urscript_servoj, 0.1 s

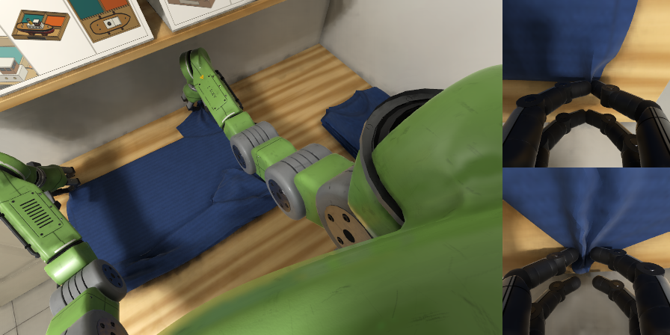R joints -1 39 7 52 153 91 64, 735 -186 821, 37 0 -93, 0 100 0, 11, tips 18 -15 145, 18 12 145, -18 14 145, -18 -14 145. L joints 13 16 16 81 148 112 42, 628 298 838, 38 -1 -93, 0 100 0, 0, tips 18 9 145, 18 -2 142, -18 -5 143, -18 5 142. Torso joints 682. Base. Camera 89 -32 1509, 40 -24 -89, -51 -86 0
servoj([-0.0188, 0.6778, 0.1280, 0.9118, 2.6644, 1.5905, 1.1213]) # right
rq_move(232) # right
set_thumb([0.018, -0.015, 0.145]) # right
set_index([0.018, 0.012, 0.145]) # right
set_middle([-0.018, 0.014, 0.145]) # right
set_ring([-0.018, -0.014, 0.145]) # right
servoj([0.2205, 0.2828, 0.2828, 1.4138, 2.5915, 1.9540, 0.7277]) # left
rq_move(255) # left
set_thumb([0.018, 0.009, 0.145]) # left
set_index([0.018, -0.002, 0.142]) # left
set_middle([-0.018, -0.005, 0.143]) # left
set_ring([-0.018, 0.005, 0.142]) # left
set_torso([0.682])
set_base([0.000, 0.000, 0.0000])

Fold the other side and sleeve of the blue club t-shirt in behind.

servoj([-0.0188, 0.6788, 0.1258, 0.9097, 2.6664, 1.5858, 1.1233]) # right
rq_move(255) # right
set_thumb([0.018, -0.007, 0.142]) # right
set_index([0.018, 0.001, 0.141]) # right
set_middle([-0.018, 0.002, 0.140]) # right
set_ring([-0.018, -0.002, 0.140]) # right
set_thumb([0.018, -0.016, 0.130]) # left
set_index([0.018, 0.024, 0.123]) # left
set_middle([-0.018, 0.025, 0.123]) # left
set_ring([-0.018, -0.025, 0.122]) # left
set_base([0.000, 0.000, -0.0001])
